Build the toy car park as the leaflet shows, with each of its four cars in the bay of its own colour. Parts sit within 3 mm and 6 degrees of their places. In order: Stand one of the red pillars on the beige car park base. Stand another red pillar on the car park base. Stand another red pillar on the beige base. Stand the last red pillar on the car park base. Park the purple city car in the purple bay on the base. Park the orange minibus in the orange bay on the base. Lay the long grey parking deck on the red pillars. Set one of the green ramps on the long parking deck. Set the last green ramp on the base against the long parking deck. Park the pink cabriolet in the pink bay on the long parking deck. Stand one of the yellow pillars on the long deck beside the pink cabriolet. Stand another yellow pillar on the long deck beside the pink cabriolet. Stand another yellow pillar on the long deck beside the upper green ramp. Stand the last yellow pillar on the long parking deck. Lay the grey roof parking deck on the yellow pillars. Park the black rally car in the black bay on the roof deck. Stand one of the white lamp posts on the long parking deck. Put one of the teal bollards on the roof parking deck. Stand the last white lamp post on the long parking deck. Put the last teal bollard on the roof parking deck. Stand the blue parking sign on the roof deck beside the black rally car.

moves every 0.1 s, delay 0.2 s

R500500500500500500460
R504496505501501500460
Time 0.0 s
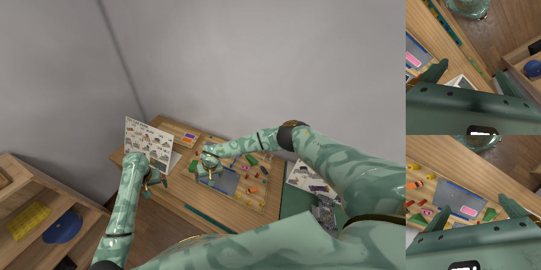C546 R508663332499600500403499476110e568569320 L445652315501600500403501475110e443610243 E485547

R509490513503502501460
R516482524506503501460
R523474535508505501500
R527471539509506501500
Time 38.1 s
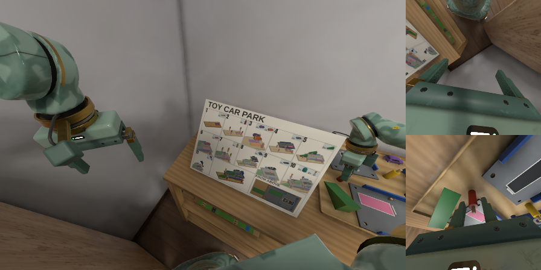C546 R640620314519594472583500556036e636540262 L449566296501600500403501474110e385510261 E485547

hold
hold
hold
R500500499500500500464
hold
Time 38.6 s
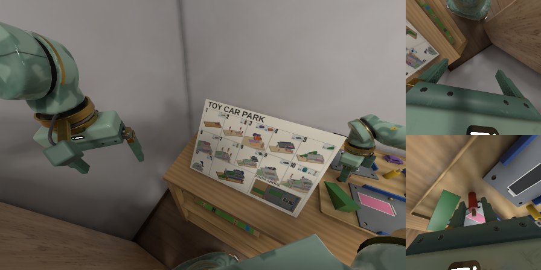C546 R640621314519594473583500556036e636539263 L449566296501600500403501474110e385510261 E485547

hold
hold
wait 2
R499487503
R498475510500498500500
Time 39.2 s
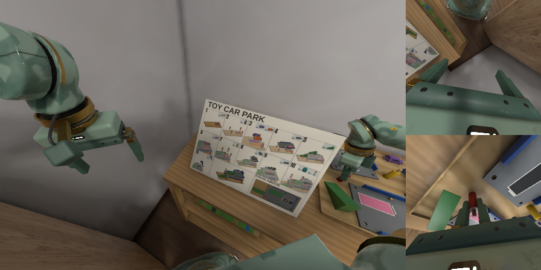C546 R640621314519594473583500556019e636539263 L449566296501600500403501474110e385510261 E485547

R496473529500487500500
R493477548499474500500
R490485560499468500500
R490493565500467499500
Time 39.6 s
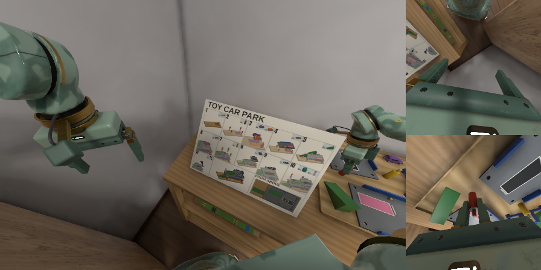C546 R639613320521595475578500563019e635538265 L449566296501600500403501474110e385510262 E485547

R490498567500467499500
R489500566500467500500e471496547
R489500565501467500500
R490500561502468500500
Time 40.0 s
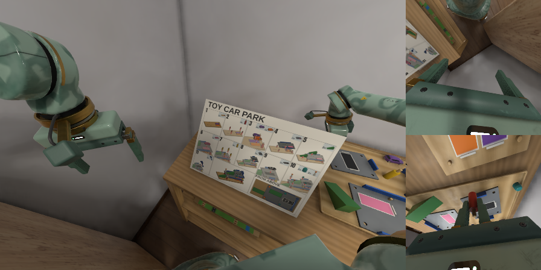C546 R635609347531594486540501592019e627537286 L449566296501600500403501474110e385509261 E485547

R492506544501477500500
R495510527501487499500
R499507512501494499500
hold
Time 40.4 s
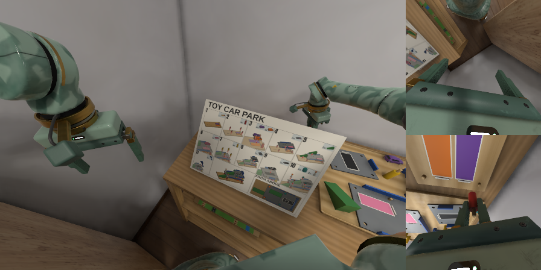C546 R631610371533594500498501600019e614538302 L449566296501600500403501474110e385509261 E485547

hold
hold
R500500500
R499502500501500501500
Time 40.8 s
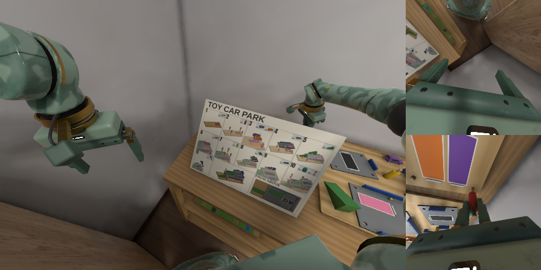C546 R630612375534594503492500600019e611539304 L449566296501600500403501474110e385510261 E485547

R499504500
R499505500501500501500
R499505501
R499505500
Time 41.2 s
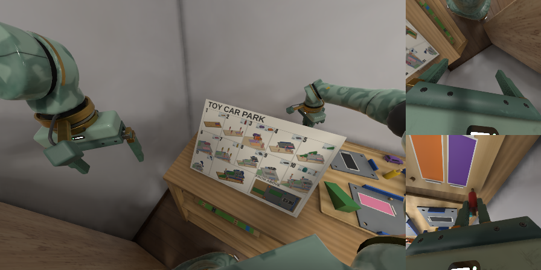C546 R630613375534594503492499600019e612539304 L449566296501600500403501474110e385510261 E485547

R500505500
R500505500
R500505499
R500505499
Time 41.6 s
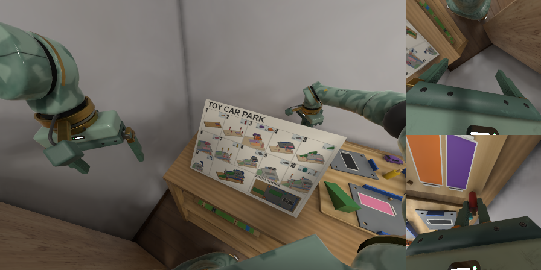C546 R630616375533594504492499600019e611541304 L449566296501600500403501474110e385510261 E485547

R500504499
hold
hold
hold
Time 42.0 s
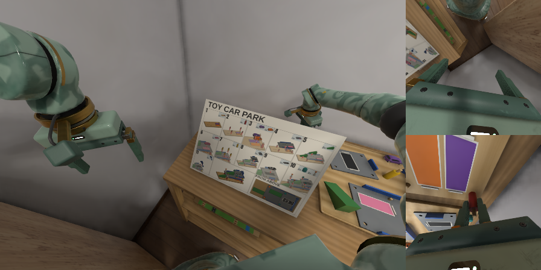C546 R630618375533594504492498600019e611542305 L449566296501600500403501474110e385510262 E485547

R500500500500500500500
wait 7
R500500500500500500510
hold
hold
hold
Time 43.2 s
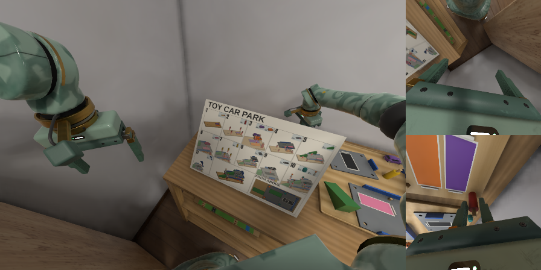C546 R630618375533594504492499600029e610542305 L449566296501600500403501474110e385510261 E485547

R500497499
R500489499
R501479498
R506468494500502501500
R511465488500505502507
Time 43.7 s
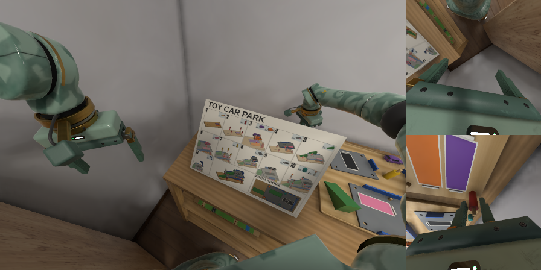C546 R629616375533594504492499600029e611541304 L449566296501600500403501474110e385510261 E485547

R520476478499510504500
R526490472499514506500
R523498475499513505500
R514500483499508503500
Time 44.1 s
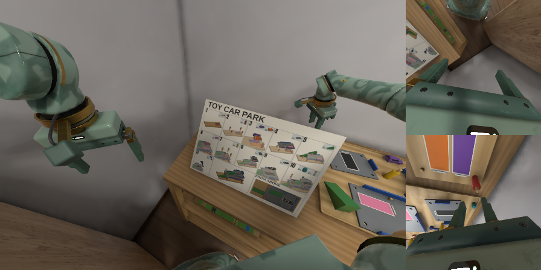C546 R634603370530595501500499600036e617535298 L449566296501600500403501474110e385510261 E485547

R506500492500504502500
hold
hold
hold
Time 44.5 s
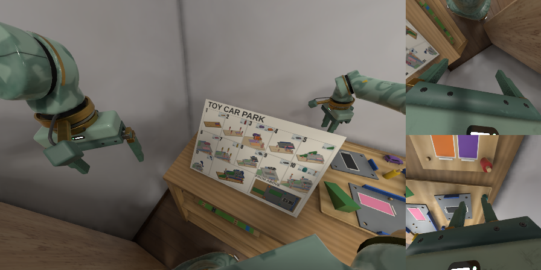C546 R641603362524597497513500599036e622535293 L449566296501600500403501474110e385510261 E485547

B498497495
B492491484
B484484471
R504500498500500500500 B478478460
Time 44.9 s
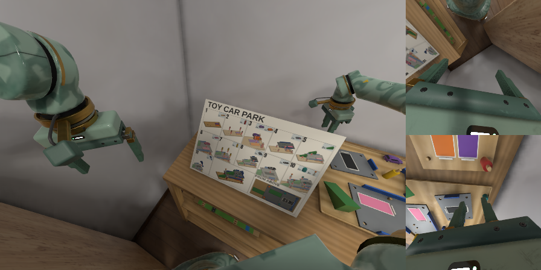C546 R641603362525597497514500599036e622535293 L450566296501600500403501474110e385509261 E485547

B475475454
B475475453
B478478459
B483484470
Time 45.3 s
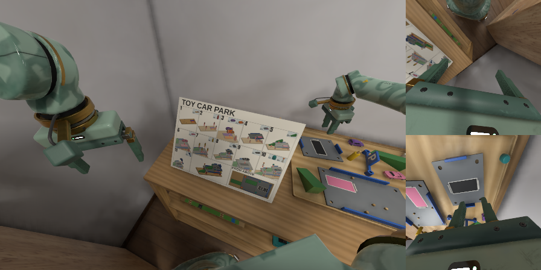C546 R641603362525597497514500599036e624535290 L449566296501600500403501474110e387510263 E485547

R498499500 B491491484
hold
hold
hold
